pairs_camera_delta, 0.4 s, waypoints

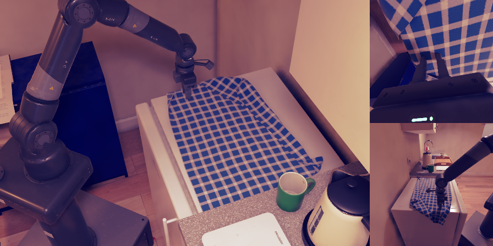R 7 -115 1700, 4 68 73, 33 68 -65, 25. Camera 2038, -5 -67 -74

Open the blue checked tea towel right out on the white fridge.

position x=+0 y=+0 z=+0 rotation rx=-0.1 ry=+0.0 rz=+0.1
